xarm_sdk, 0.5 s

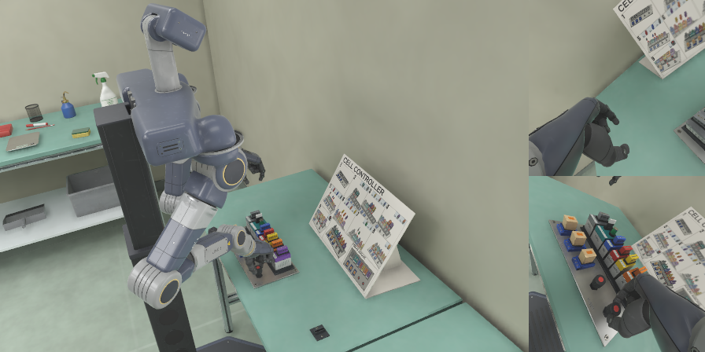R 188 -49 40, -1 0 -100, 85 53 0, 9, tips 15 30 124, 16 64 125, 7 45 63, -10 43 56, -22 42 51. L 330 322 145, 0 0 -100, -100 8 0, 24, tips 15 -19 124, 15 -73 125, 7 -43 74, -10 -40 66, -21 -39 59. Base. Camera -127 -1103 986, 29 82 -49, 92 -38 -9
right.set_servo_cartesian([187.8, -49.5, 40.0, -179.8, -0.2, 121.8])
right.set_gripper_position(83)
right.move_thumb(15.4, 29.8, 124.1)
right.move_index(15.9, 63.7, 125.4)
right.move_middle(6.8, 44.8, 62.5)
right.move_ring(-10.4, 43.3, 55.7)
right.move_little(-22.0, 41.8, 50.6)
left.set_servo_cartesian([329.9, 321.8, 144.7, -179.9, 0.0, -94.7])
left.set_gripper_position(212)
left.move_thumb(15.1, -19.4, 124.3)
left.move_index(15.3, -73.4, 125.2)
left.move_middle(6.7, -43.2, 73.7)
left.move_ring(-9.6, -40.0, 66.2)
left.move_little(-21.4, -39.4, 59.4)
base.move(0.0, 0.0, 0.0)

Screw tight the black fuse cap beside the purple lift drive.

right.set_servo_cartesian([187.8, -49.3, 40.0, -179.7, -0.2, 121.5])
right.set_gripper_position(173)
right.move_thumb(15.0, 22.0, 124.3)
right.move_index(15.6, 72.1, 125.7)
right.move_middle(6.9, 44.8, 64.5)
right.move_ring(-10.2, 42.8, 55.8)
right.move_little(-22.0, 40.8, 51.6)
left.set_servo_cartesian([329.9, 321.7, 144.7, -179.9, 0.0, -94.7])
left.move_thumb(14.6, -18.8, 124.5)
left.move_index(14.6, -73.7, 125.9)
left.move_middle(6.7, -43.9, 73.1)
left.move_ring(-9.6, -40.0, 66.3)
left.move_little(-20.9, -39.5, 58.9)
